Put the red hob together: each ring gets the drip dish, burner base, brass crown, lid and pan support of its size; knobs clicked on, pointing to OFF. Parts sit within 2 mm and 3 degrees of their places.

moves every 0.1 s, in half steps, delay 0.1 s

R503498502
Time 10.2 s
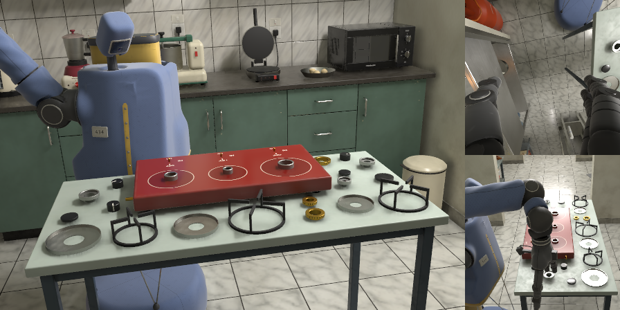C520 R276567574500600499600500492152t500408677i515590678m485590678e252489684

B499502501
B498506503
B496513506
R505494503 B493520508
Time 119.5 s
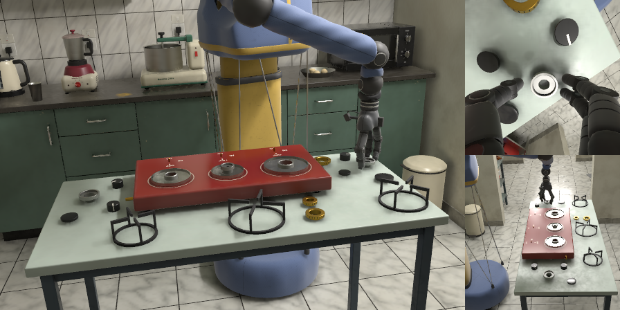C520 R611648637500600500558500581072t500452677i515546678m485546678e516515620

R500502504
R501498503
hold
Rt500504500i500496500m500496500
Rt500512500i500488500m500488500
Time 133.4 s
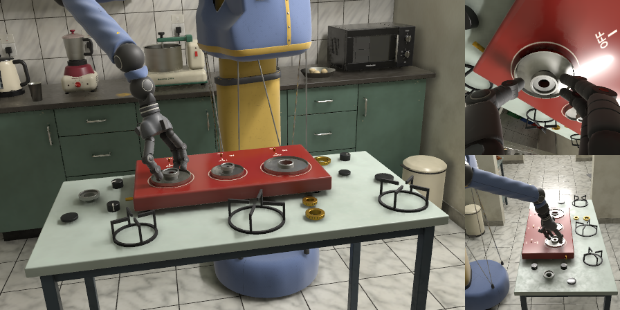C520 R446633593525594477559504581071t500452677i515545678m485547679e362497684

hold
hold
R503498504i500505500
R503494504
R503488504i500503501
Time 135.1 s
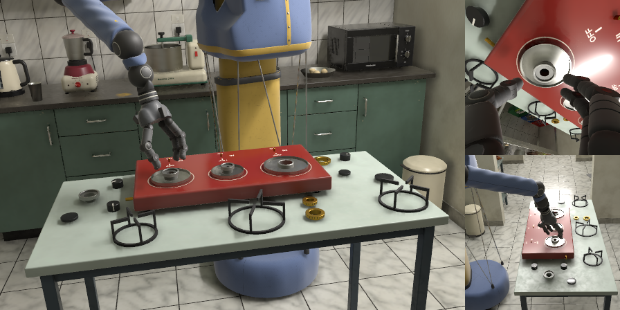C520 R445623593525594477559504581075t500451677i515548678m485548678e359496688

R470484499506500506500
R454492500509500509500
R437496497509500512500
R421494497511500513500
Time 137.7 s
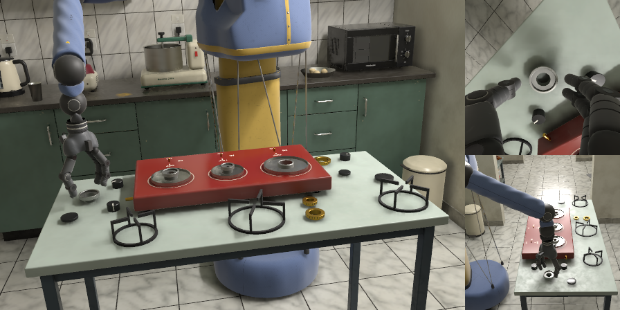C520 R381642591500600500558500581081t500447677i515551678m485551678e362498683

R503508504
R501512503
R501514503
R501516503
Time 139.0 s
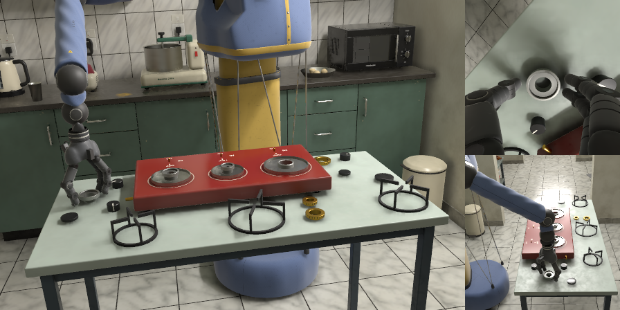C520 R381649592500600500558500581081t500448677i515551678m485551678e364499680

Ri500488500
Rt500512500i500488500m500488500
Rt500502500i500499500m500499500
Rt500505499i500496499m500496499
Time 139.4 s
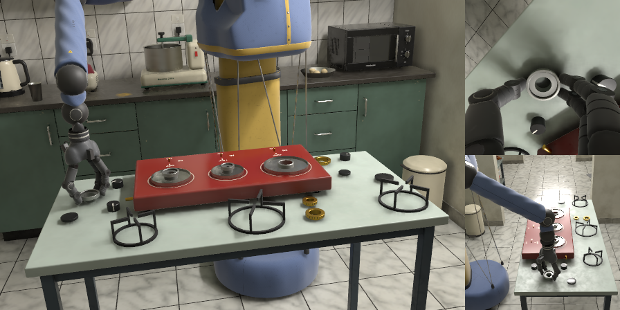C520 R381649592500600500558500581057t500460677i515540678m485539679e364499680

Rt500511497i500492498m500493498
Rt500517495i500487497m500488497
hold
Rt500516497i500486498m500487498
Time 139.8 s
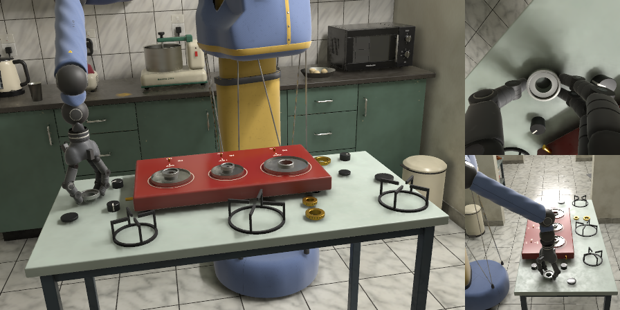C520 R381649591500600500558500581054t500462676i515539678m485538678e364499680

Rt500515497
hold
hold
R501492503
R502486501
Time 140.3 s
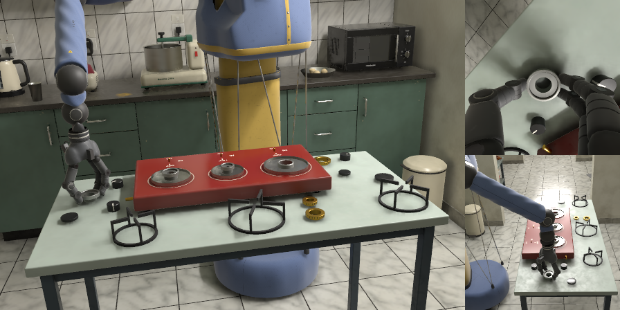C520 R381649592500600500558500581054t500461676i515538678m485538678e364499680

R502476501
R502466501
R501454503
R501446503
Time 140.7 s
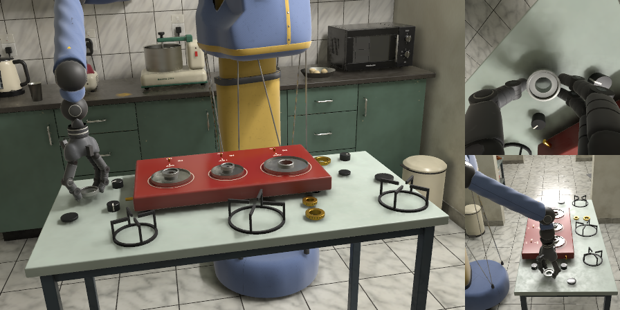C520 R381646591500600499558500581054t500461676i515538678m485538678e363498682

R501434503
R505424503
R509418505
R518416508
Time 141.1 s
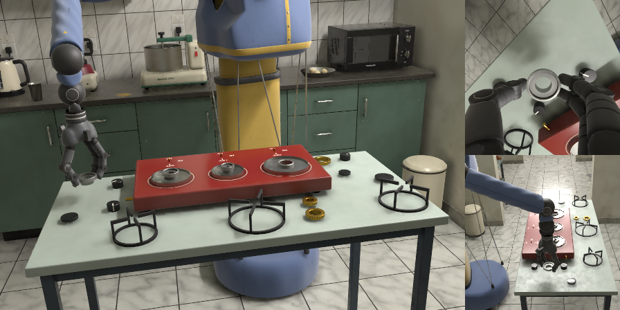C520 R381633591500600499558501581054t500461676i515538678m485538678e360496688

R545434509
R573458509
R590480511
R594492512
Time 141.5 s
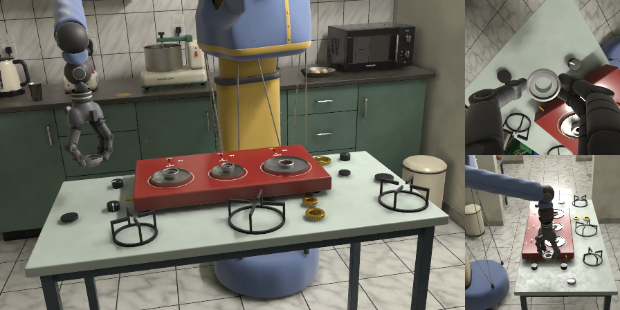C520 R390620592500600499558501581054t500461676i515538678m485538678e358495690

R592498515
R594496516
R594496516
R595496514
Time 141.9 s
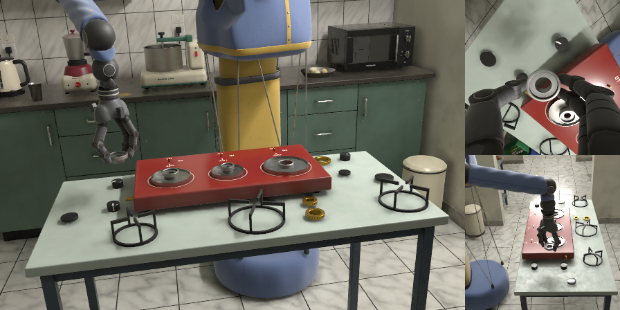C520 R409619594500600499558501581054t500461676i515538678m485538678e361495685

R593498513
R593498513
R592496512
R592496512
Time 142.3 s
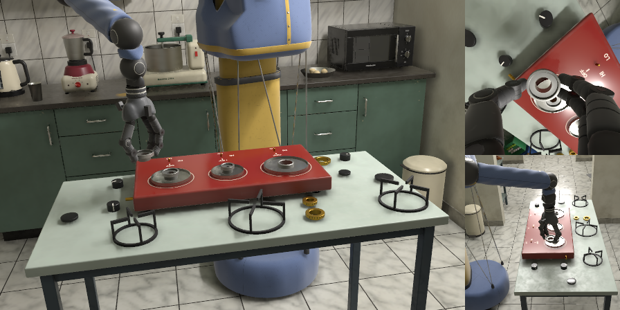C520 R429619596500600499558501581054t500461676i515538678m485538678e366496677

R589498513
R590498516
R588496515
R588496515e549468441
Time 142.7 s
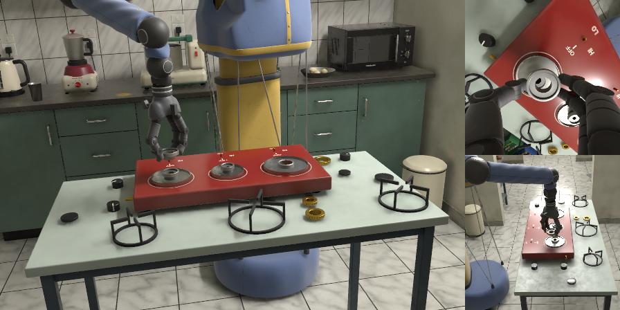C520 R448619598500600499558501581054t500461676i515538678m485538678e373498668

R591494514503502499500e556456437
R600490515e562464434
R608490517500500500500e563484437
R598494518e557498447
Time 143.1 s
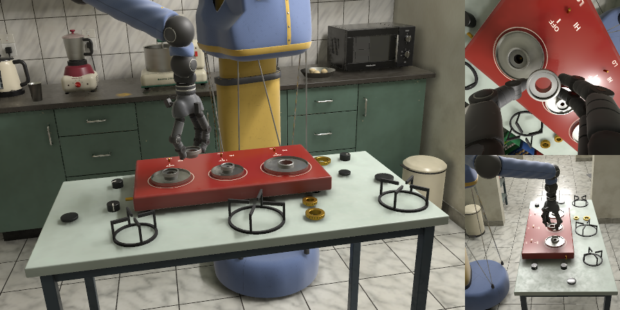C520 R466619600500600500559500581054t500461676i515538678m485538678e383493656

R591498517e557502452
R593498513
R594498509
R595498510
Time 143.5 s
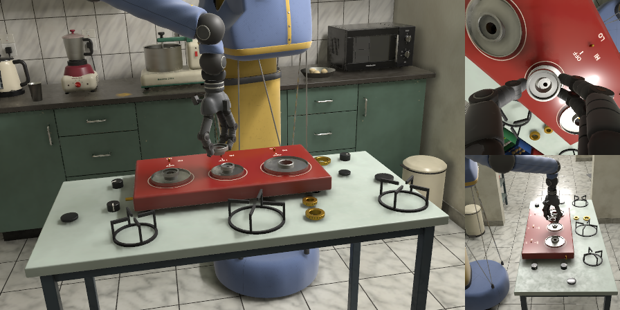C520 R487619603500600500558500581054t500461676i515538678m485538678e396492644

R592498512e570504452
R591496514e570500457
R591492514e571502459
R591494517e573506460
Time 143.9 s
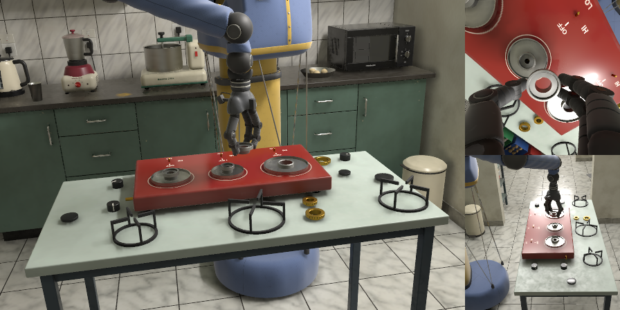C520 R506619604500600500558500581054t500461676i515538678m485538678e411493634

R590496516e576506462
R591498514
R583502512
R570512514
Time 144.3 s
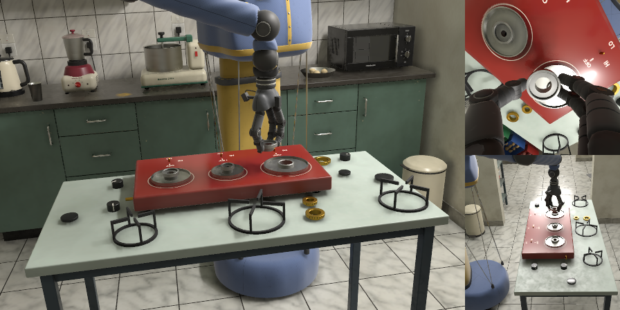C520 R526619606500600500559500581054t500461676i515538678m485538678e428493626

R549522511
R531534510
R515534506
R507526504
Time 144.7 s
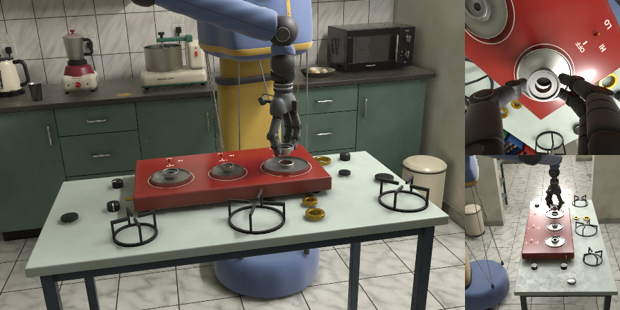C520 R537624608500600500558500581054t500461676i515538678m485538678e438498622

R503516502e508506498
R503508504e505502498
hold
R501498503
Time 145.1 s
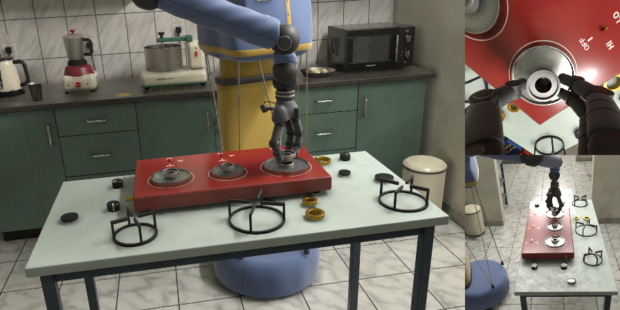C520 R538629608500600500558500581054t500461676i515538678m485538678e441499621

hold
hold
R501496503
hold
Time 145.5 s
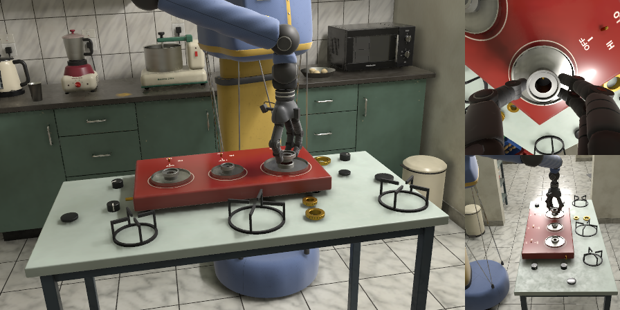C520 R538629608500600500558500581054t500461676i515538678m485538678e440499621

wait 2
R499498502
R499500502
hold
R501500503
R501500503
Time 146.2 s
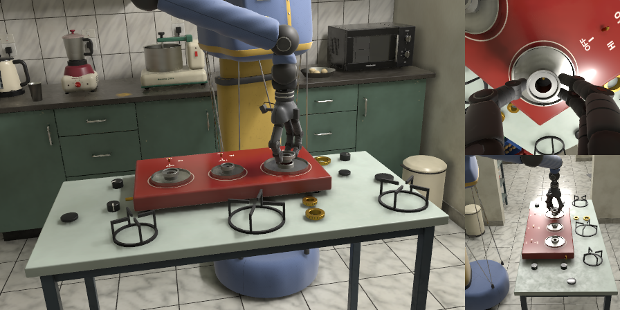C520 R537630607500600500558500581054t500461676i515538678m485538678e440500621

R501500503
hold
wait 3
R501498503
hold
